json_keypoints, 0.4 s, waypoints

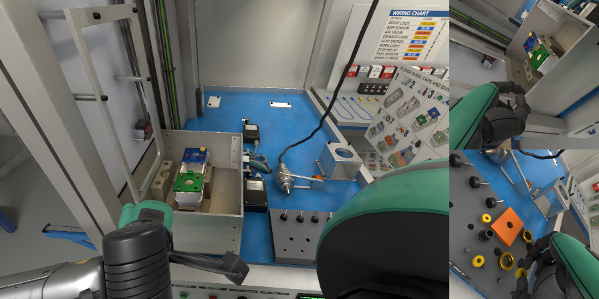R 59 -609 894, -15 -18 -97, 83 -56 -2, 5, tips 18 32 107, 19 59 108, 6 44 64, -10 42 58, -22 41 52. L 319 -63 1073, 26 25 -93, -83 55 -9, 0, tips 33 -78 95, 29 -110 121, 5 -40 64, -10 -37 59, -22 -38 54. Base. Head -36 36. Camera 83 -51 1438, 65 -47 -60, -58 -81 1
{"right": {"points": [77.0, -586.9, 1010.6, 49.1, -602.0, 894.2, 69.5, -615.8, 893.7], "thumb": [17.9, 32.3, 106.6], "index": [18.6, 59.2, 108.0], "middle": [6.2, 44.4, 64.3], "ring": [-10.5, 41.8, 57.6], "little": [-21.7, 41.0, 52.0]}, "left": {"points": [287.5, -92.1, 1184.5, 310.6, -57.1, 1071.7, 327.3, -68.0, 1073.5], "thumb": [32.6, -77.6, 94.6], "index": [28.7, -109.6, 121.3], "middle": [5.4, -40.3, 64.3], "ring": [-9.7, -37.4, 58.9], "little": [-22.2, -37.8, 54.0]}, "base": [0.0, 0.0, 0.000], "head": [-0.621, 0.620]}

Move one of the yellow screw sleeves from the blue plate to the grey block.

{"right": {"points": [58.7, -597.6, 981.8, 31.2, -615.9, 866.0, 47.5, -629.0, 866.1], "thumb": [17.6, 33.9, 105.1], "index": [19.4, 54.4, 105.3], "middle": [6.3, 44.5, 64.3], "ring": [-10.6, 42.0, 57.5], "little": [-21.0, 40.2, 52.5]}, "left": {"points": [287.6, -92.1, 1184.5, 310.7, -57.1, 1071.7, 327.4, -68.0, 1073.4], "thumb": [32.8, -77.9, 95.0], "index": [29.3, -109.0, 121.3], "middle": [5.4, -40.3, 64.2], "ring": [-9.5, -37.6, 59.6], "little": [-22.1, -37.8, 54.0]}, "base": [0.0, 0.1, 0.000]}
